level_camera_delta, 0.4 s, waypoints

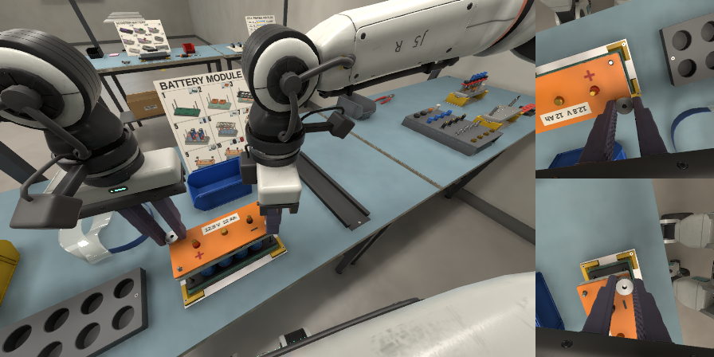R 7 305 186, -1 100 0, 8 0 -100, 23. L -178 305 159, 1 100 1, -94 1 -34, 23. Base. Camera 426, 0 71 70, 100 0 0

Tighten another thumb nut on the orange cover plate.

R500500500500609499488 L498500497500608501488 B500500500
